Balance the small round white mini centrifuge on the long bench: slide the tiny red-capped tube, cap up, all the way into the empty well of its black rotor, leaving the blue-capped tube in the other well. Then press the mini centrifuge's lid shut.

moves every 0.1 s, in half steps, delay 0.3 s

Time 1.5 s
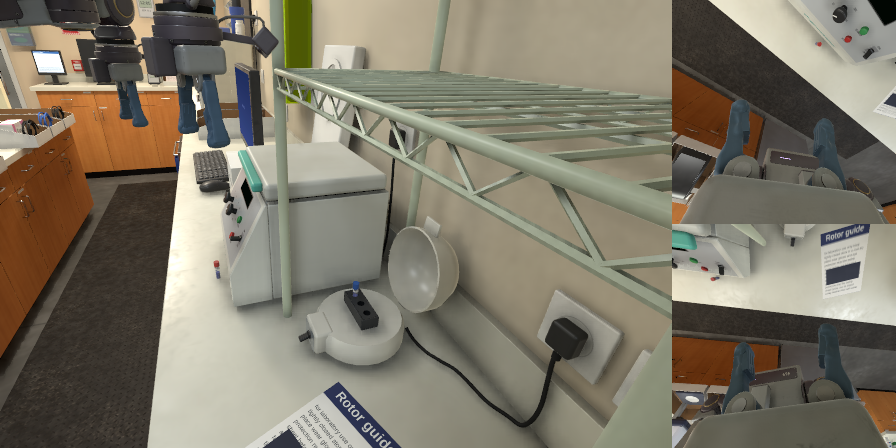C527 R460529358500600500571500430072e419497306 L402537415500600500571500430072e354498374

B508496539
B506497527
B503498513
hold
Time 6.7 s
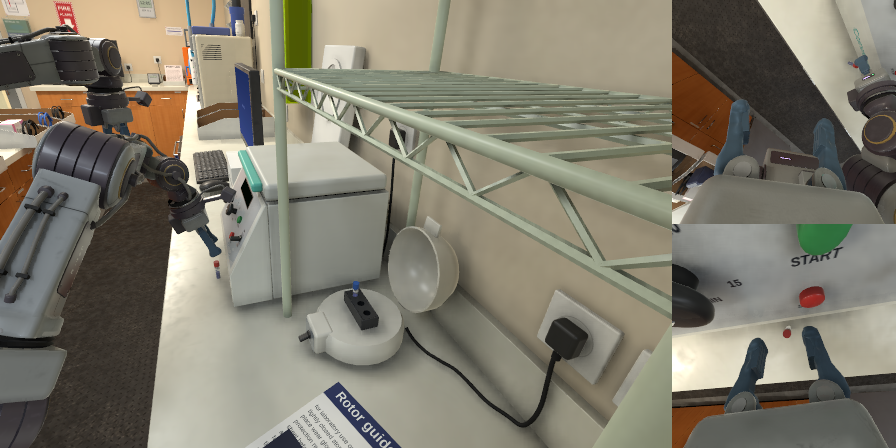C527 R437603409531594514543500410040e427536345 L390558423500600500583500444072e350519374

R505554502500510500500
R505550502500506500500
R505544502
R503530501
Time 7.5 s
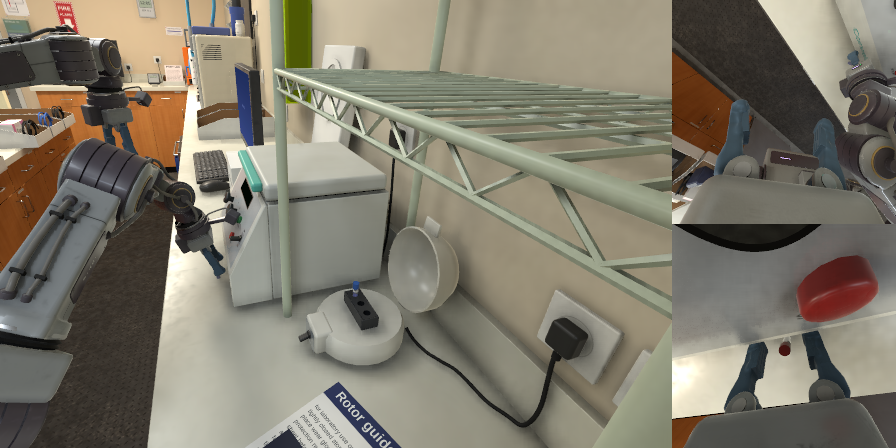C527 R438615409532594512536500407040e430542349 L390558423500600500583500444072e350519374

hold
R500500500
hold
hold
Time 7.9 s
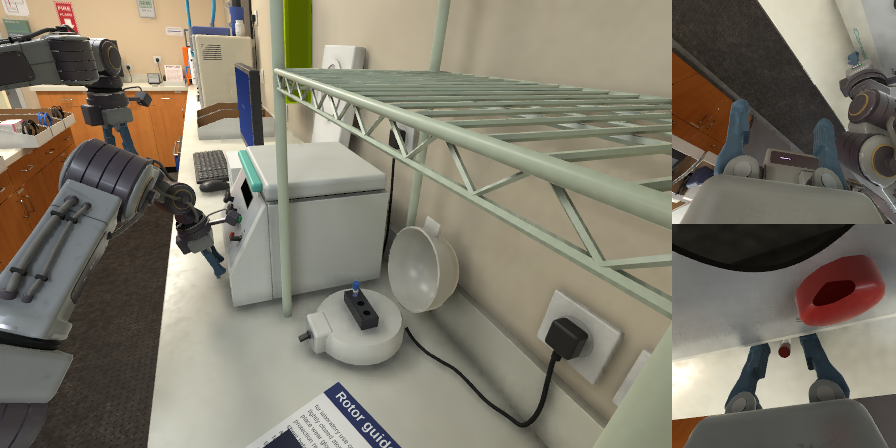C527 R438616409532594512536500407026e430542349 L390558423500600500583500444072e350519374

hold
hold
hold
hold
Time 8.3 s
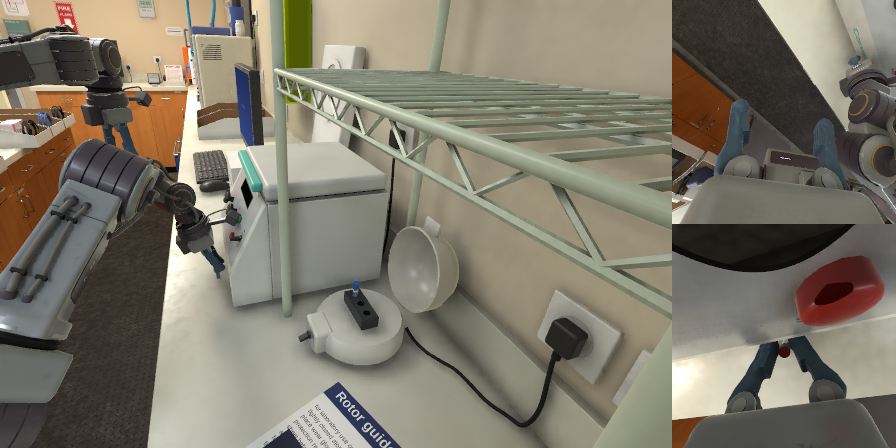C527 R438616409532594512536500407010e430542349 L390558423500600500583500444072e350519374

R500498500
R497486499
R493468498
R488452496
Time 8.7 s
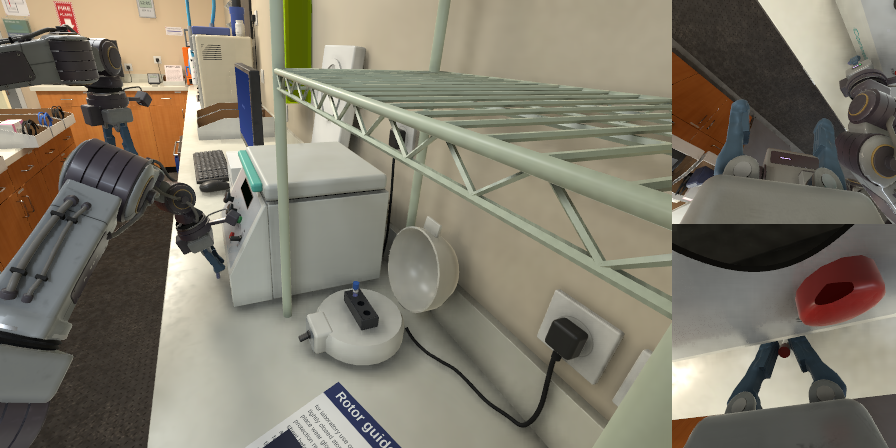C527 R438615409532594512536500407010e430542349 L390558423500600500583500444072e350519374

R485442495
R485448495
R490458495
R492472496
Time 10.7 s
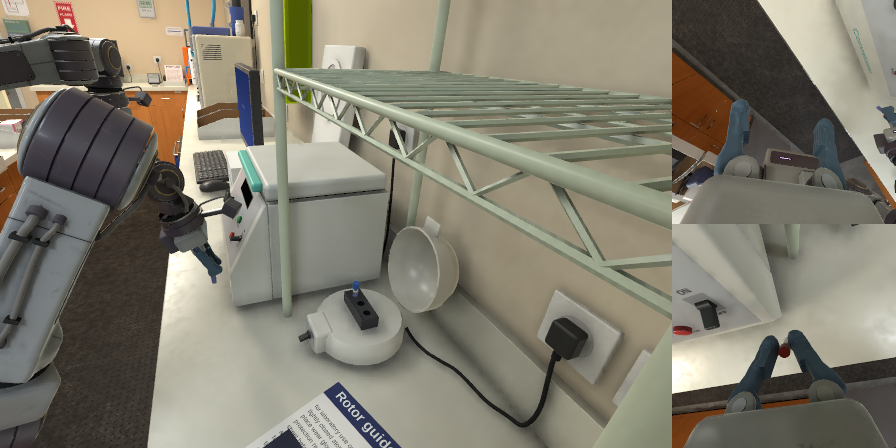C527 R450594373532594513534501406010e450524315 L390558423500600500583500444072e350518374

R621484448e531514432
R631492469
R638496488
R642498500
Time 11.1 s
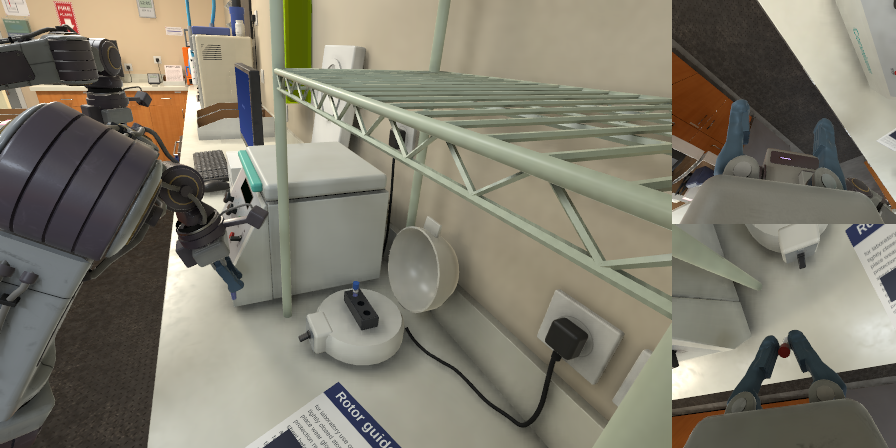C527 R467590360531594512534501406010e458525299 L390558423500600500583500444072e350518374

R642500506
R644500510
R643500512499502496500
R636500512
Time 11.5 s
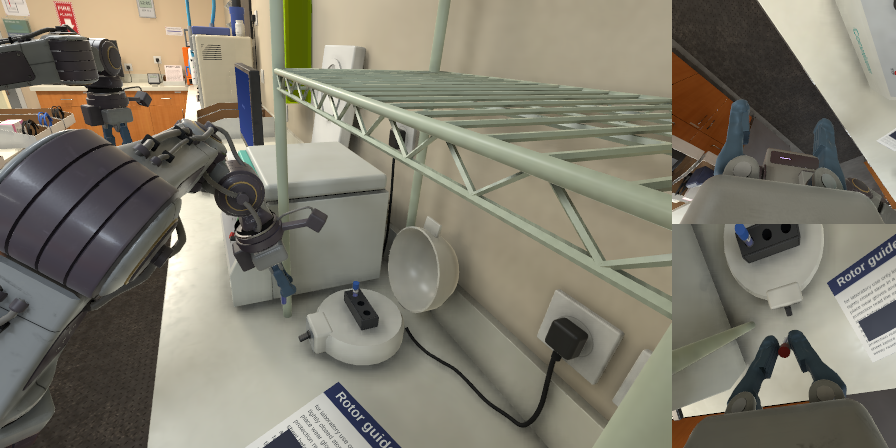C527 R489589359531594512534501406010e462528298 L390558423500600500583500444072e350519374

R619504510
R594510508
R566518506
R542524504
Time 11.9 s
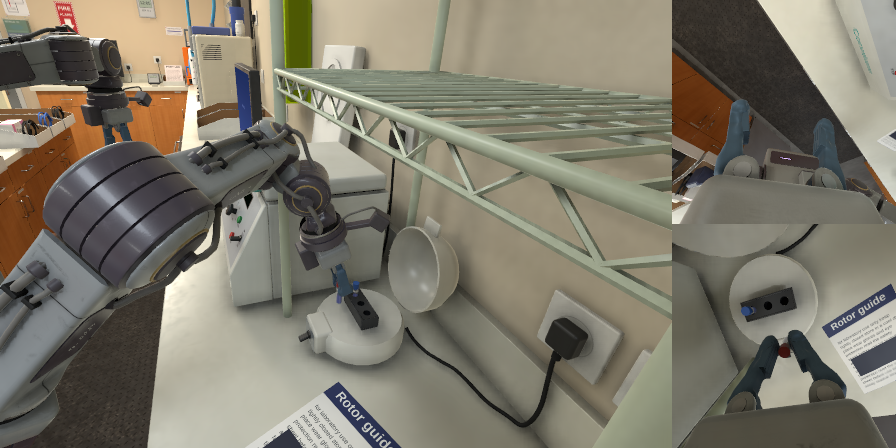C527 R511590360531595511533500406010e465532306 L390558423500600500583500444072e350519374

R522520501
R511514500
hold
hold
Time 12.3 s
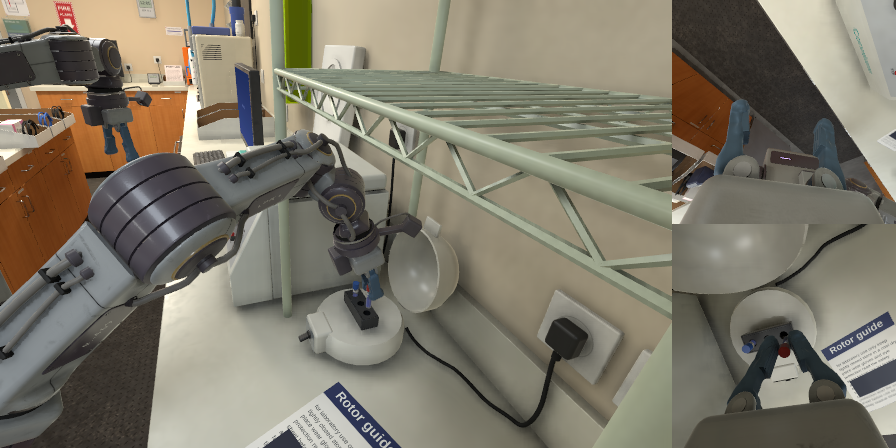C527 R519593361532594511533500405010e467535310 L390558423500600500583500444072e350519374

hold
hold
R494508506
R489516510
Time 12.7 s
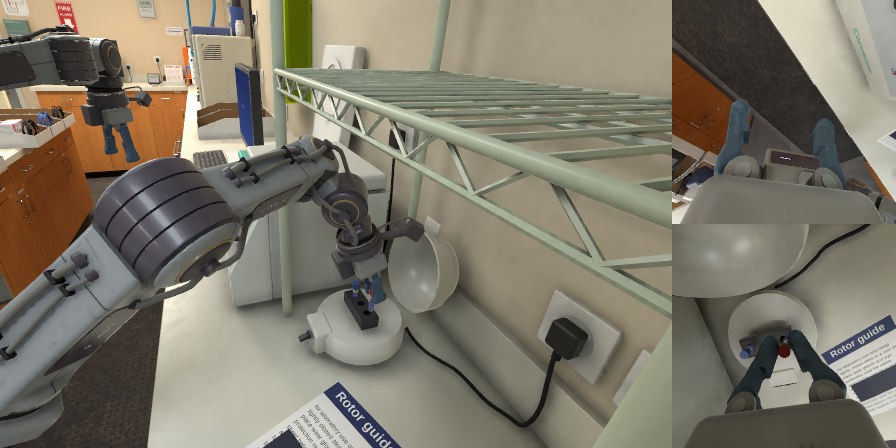C527 R520594361532594511533500405010e467535310 L390558423500600500583500444072e350519374

R489516510
R494510506
hold
hold
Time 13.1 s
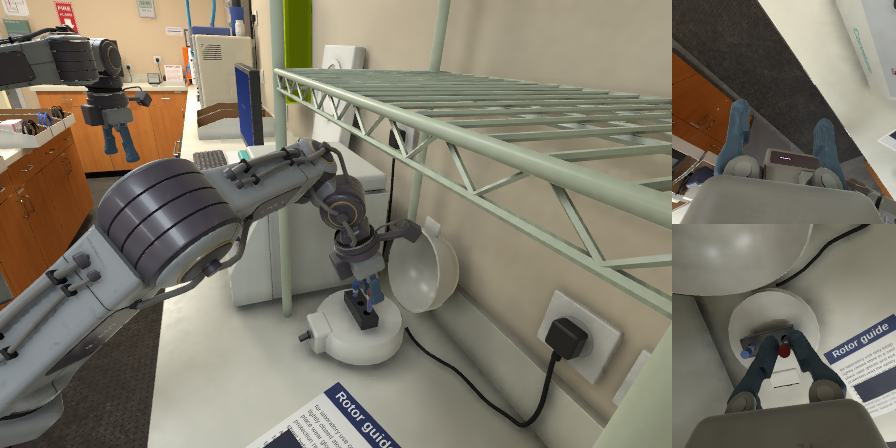C527 R519595362532594511533499405010e468536310 L390558423500600500583500444072e350519374

hold
R500502500
R501504502
R499512503
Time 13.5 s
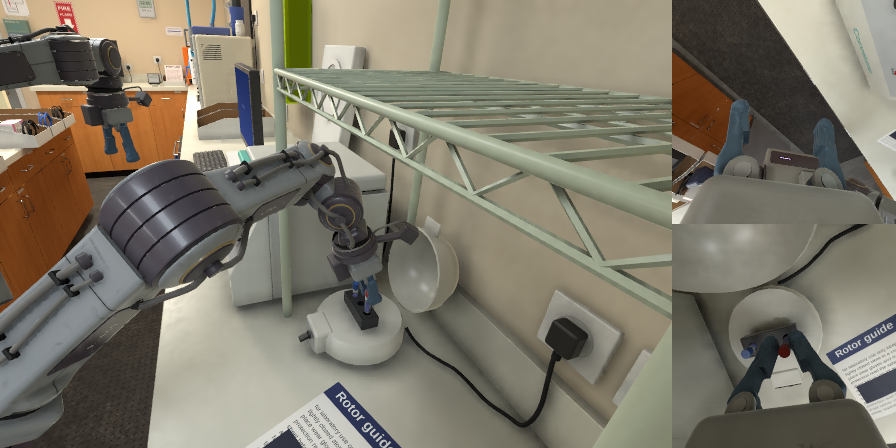C527 R518596363532594511533500406010e468536310 L390558423500600500583500444072e350519374

R499518503
R500522500
R500522500
R500518500
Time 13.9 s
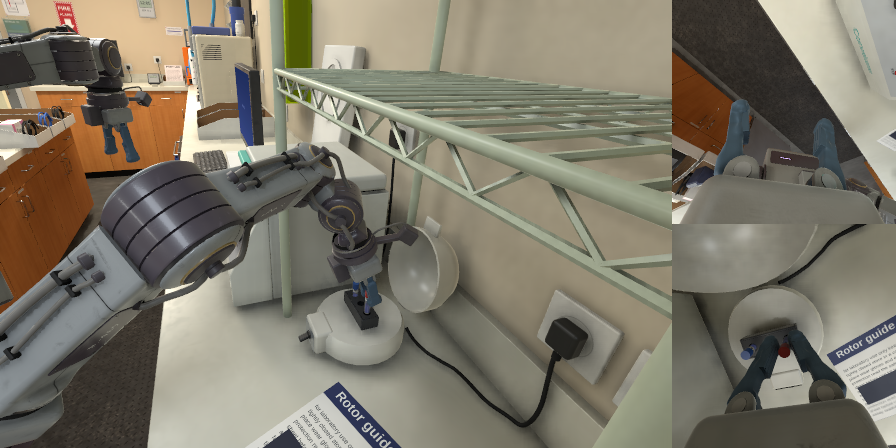C527 R518598363532594511533499405010e468536310 L390558423500600500583500444072e350519374

R500514500
hold
hold
hold
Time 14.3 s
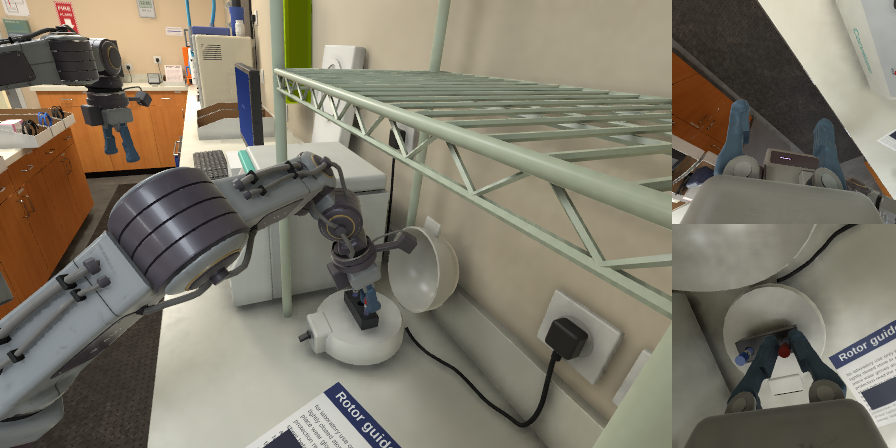C527 R518601363532594511533499405010e469538310 L390558423500600500583500444072e350519374

hold
R500502500
R500504500500500500516
hold
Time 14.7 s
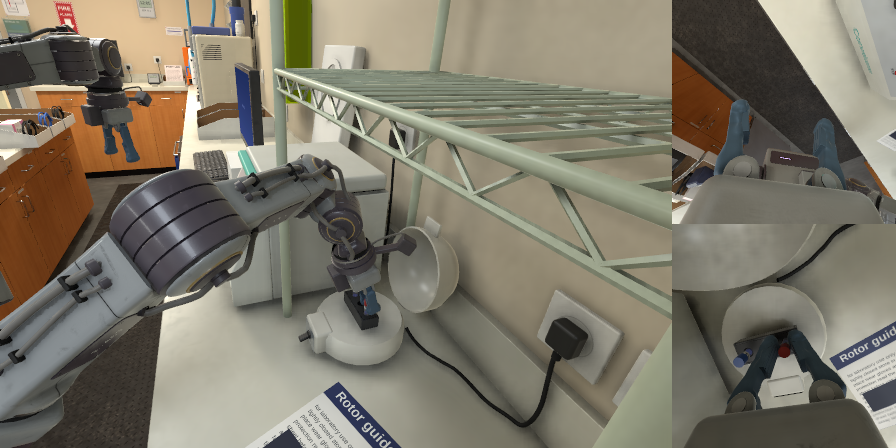C527 R518601363532594511533500406010e469538310 L390558423500600500583500444072e350519374

hold
hold
hold
hold
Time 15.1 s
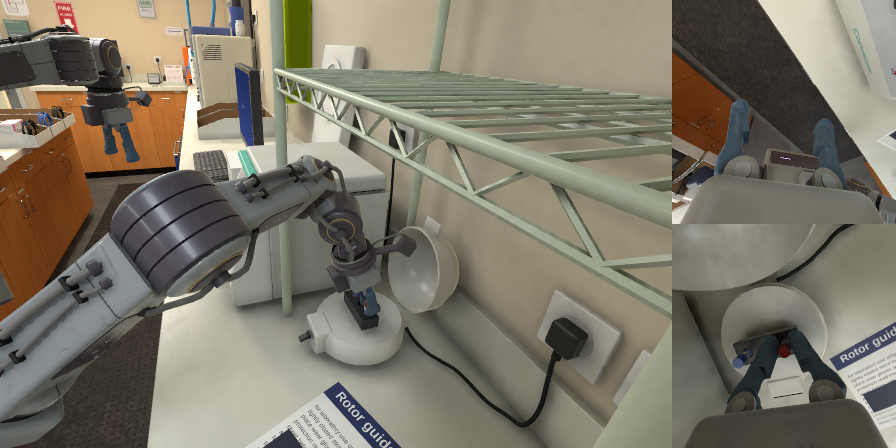C527 R518602363532594511533500406016e470538310 L390558423500600500583500444072e350519374

R500496500
R501476502501498497500
R504454505504496492474
R512436517508496482500
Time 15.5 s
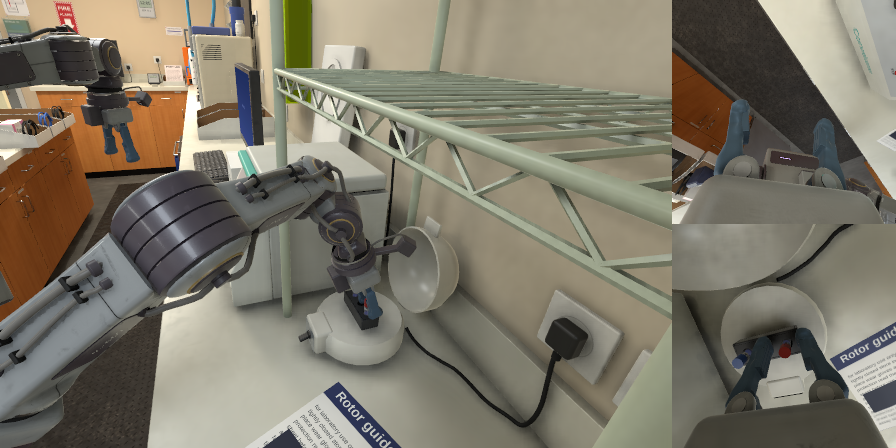C527 R518602363532594511533500406026e470538310 L390558423500600500583500444072e350519374

R523426528511498473500
R532424542515498465500
R538426546515500459500
R541430543516500456500
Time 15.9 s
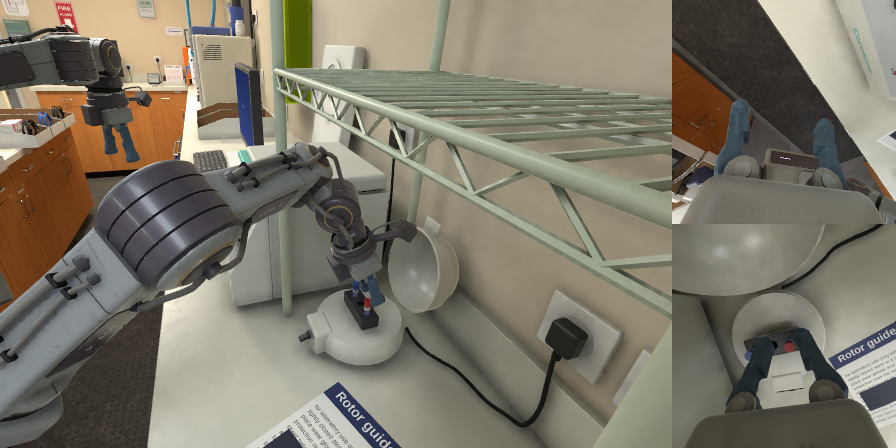C527 R520593365540591515534500406017e467535309 L390558423500600500583500444072e350519374

R539434537517500453500
R537436527519500453500
R535438521519500453500
R536438517519500453500
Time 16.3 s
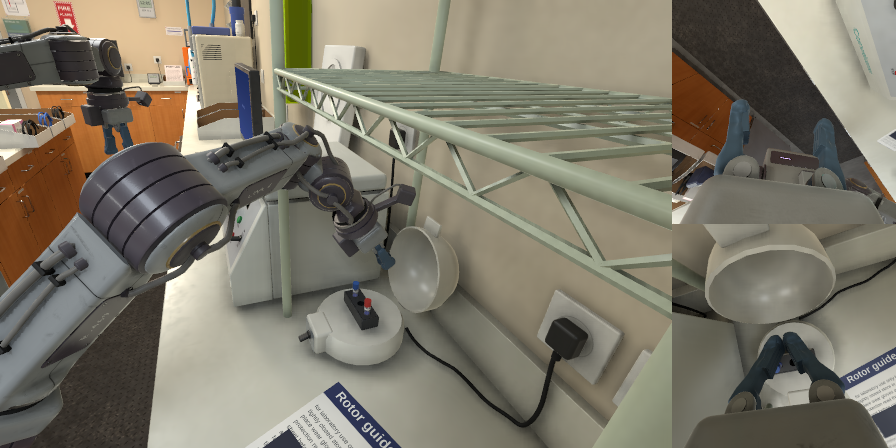C527 R527581372559577522535500406000e464532311 L390558423500600500583500444072e350519374

R540438515517500453500
R547436519516500456500
R559438521514500463500
R573456525508500480500
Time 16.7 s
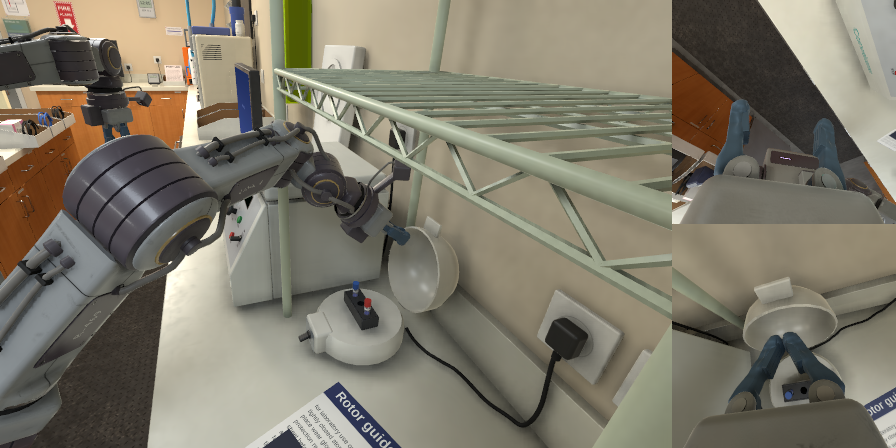C527 R533571375577557529535500406000e463531309 L390558423500600500583500444072e350519374

R580480526500500500500
R570508524493500517500
R554526519489500529500
R536530512489500529500
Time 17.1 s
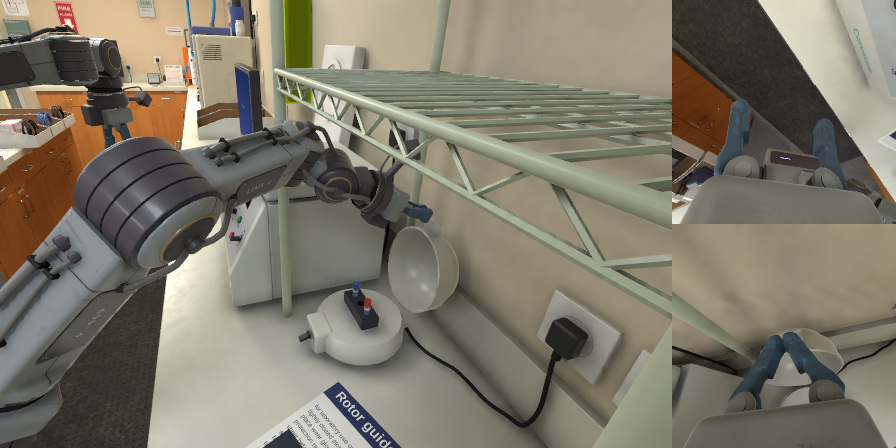C527 R544563379584545531534500406000e464534314 L390558423500600500583500444072e350519374

R520526510490498525500
R507516508495498515500
hold
hold
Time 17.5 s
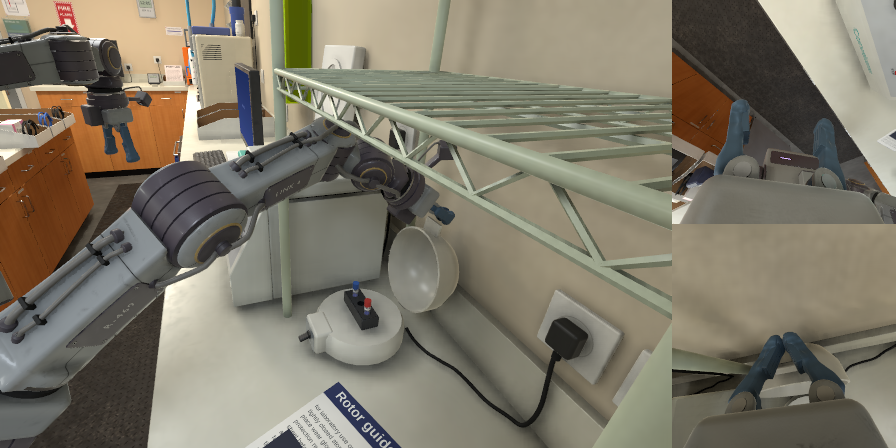C527 R551567381576559528534500406000e465543327 L390558423500600500583500444072e350519374

hold
hold
R492502495502500495500
R477498489505500485500
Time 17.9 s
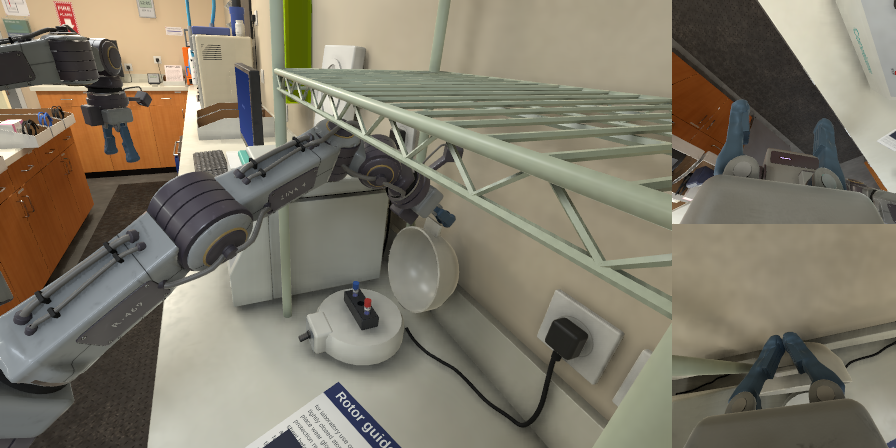C527 R551568382574561528535500406000e465545329 L390558423500600500583500444072e350519374

R455494482509500478500e511446407
R437490478509500473500
R420492474510500475500
R411498471509498478500
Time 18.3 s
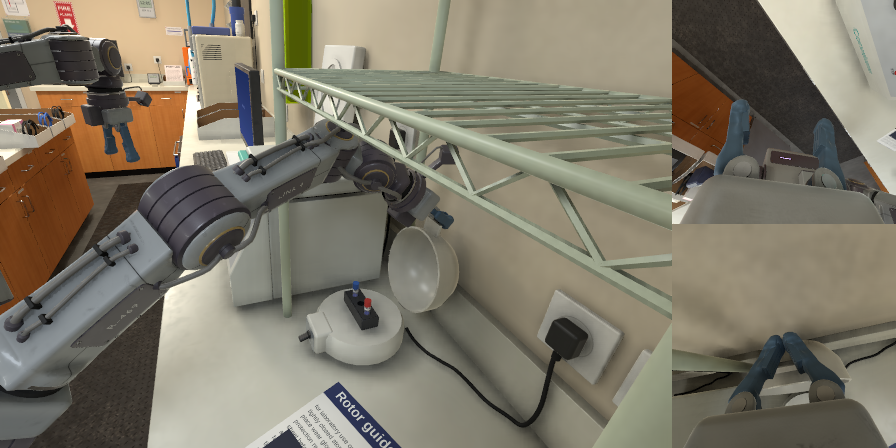C527 R549568380578556528534500406000e466540322 L390558423500600500583500444072e350519374

R408508469
R407516468
R409524467499500503500
R411530466496500508500
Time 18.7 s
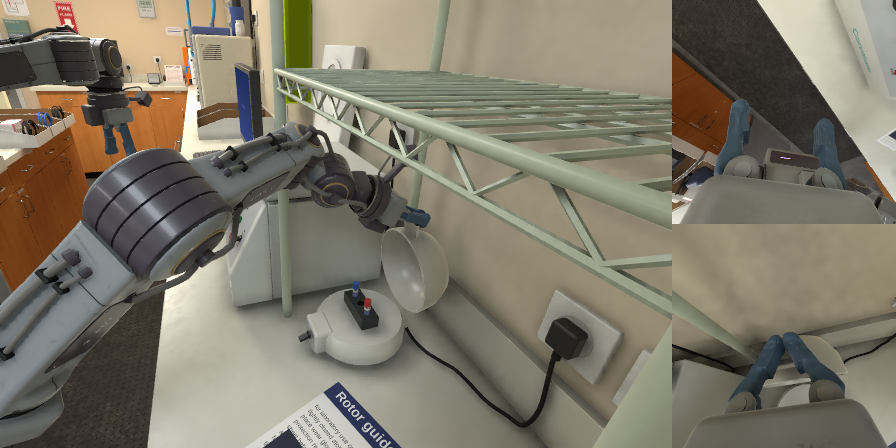C527 R535566376585543531535500406000e465532307 L390558423500600500583500444072e350519374

R414536467496502512500
R416540469495502515500
R421548469493502517500
R425556470490502520500
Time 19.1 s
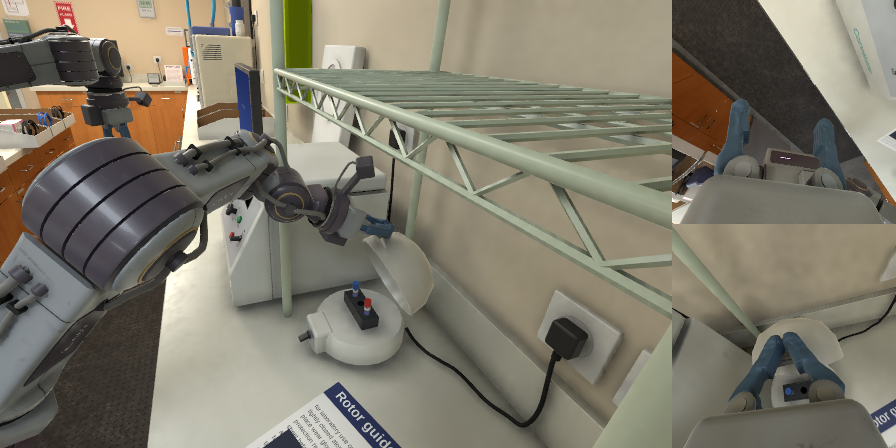C527 R520570371584545532535500406000e463529300 L390558423500600500583500444072e350519374

R432566471491500522500
R438574476491500522500
R445580477491502522500e513510508
R453582481491502522500
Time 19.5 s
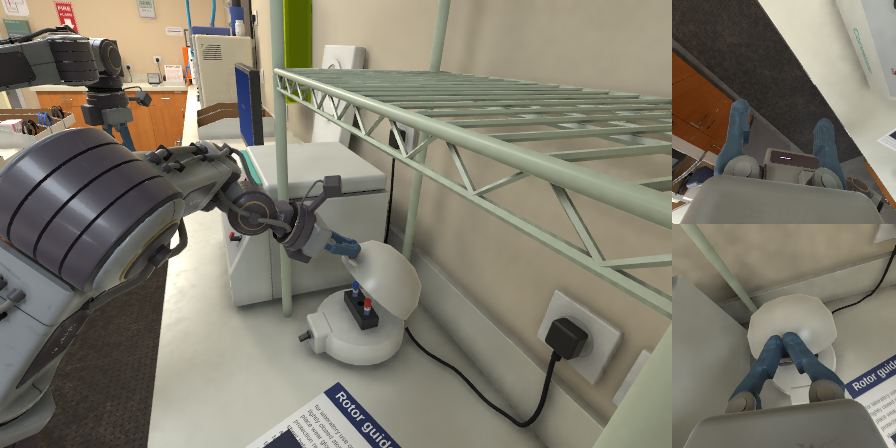C527 R508578366579554530535500406000e461528298 L390558423500600500583500444072e350519374

R461580486491502522500
R471574489493500517500
R478564491495500515500
R485554493
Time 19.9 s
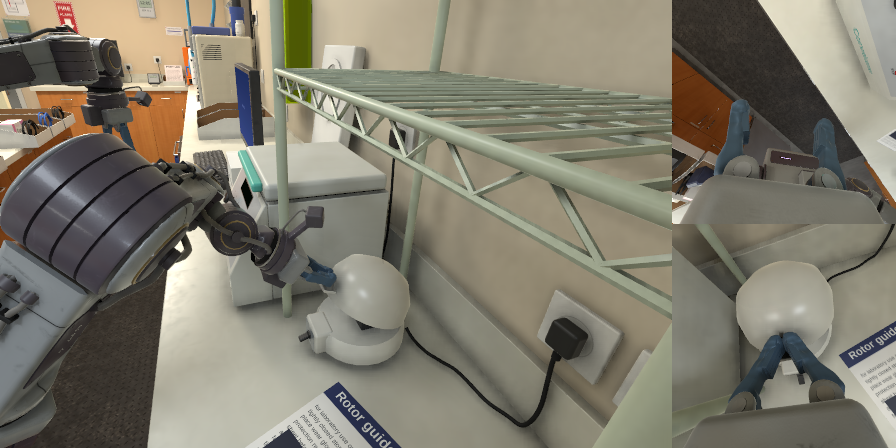C527 R499591363572564527535500406000e463529300 L390558423500600500583500444072e350519374

R490548495
R493542498498500505500
R496530499
R497516499
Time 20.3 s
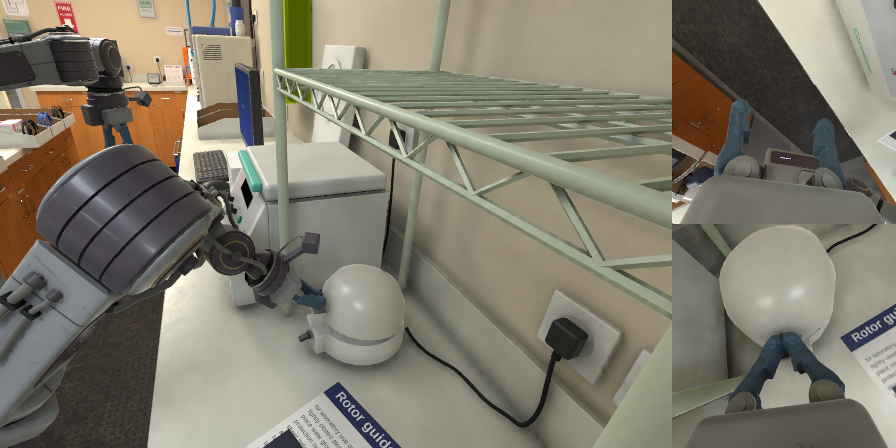C527 R496601362568568525535500406000e465531303 L390558423500600500583500444072e350519374

hold
hold
R490486495500500500540
R480466492499500503540
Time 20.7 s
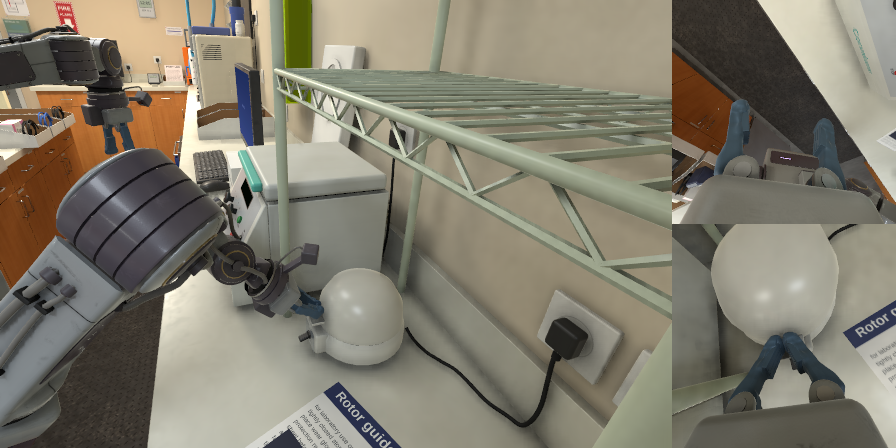C527 R496604362568569525534500406000e466532304 L390558423500600500583500444072e350519374

R468444488495500510540
R459434485493500522540
R449434482488500532540
R441436479486500539540
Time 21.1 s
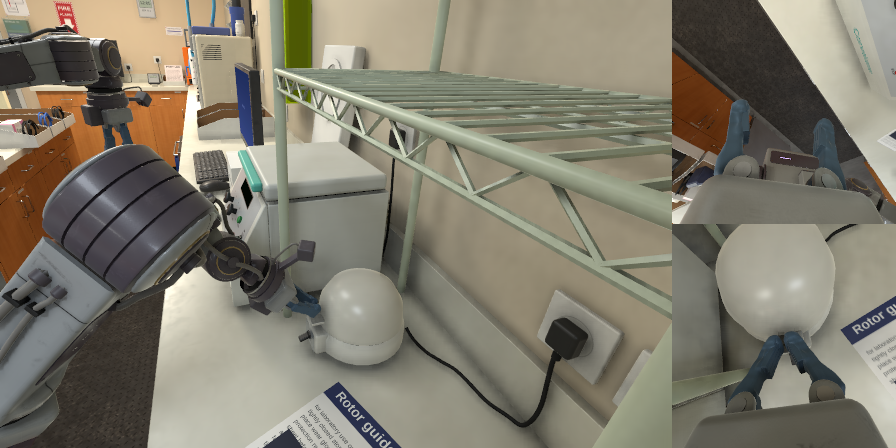C527 R493600361566571524535500406010e464530302 L390558423500600500583500444072e350519374

R439440479483500542540
R441442479483500542536
R449452482486500537500
R461462486489500527500
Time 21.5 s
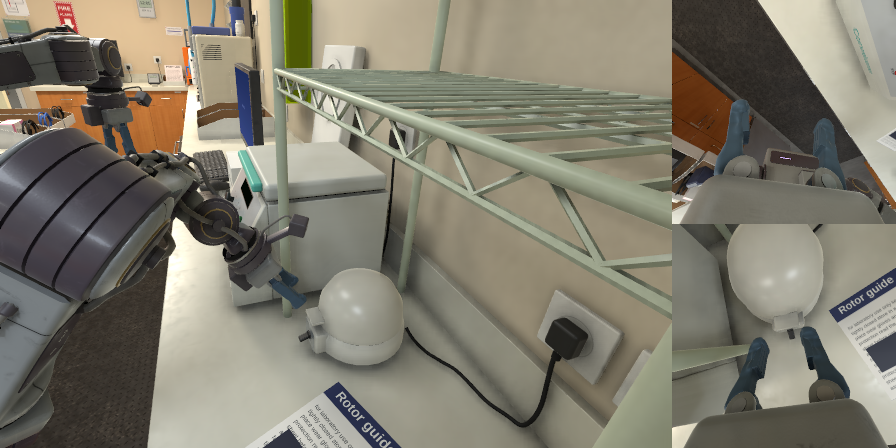C527 R484589357552583519535500406045e460526294 L390558423500600500583500444072e350519374

R476476492493500517500
hold
hold
hold
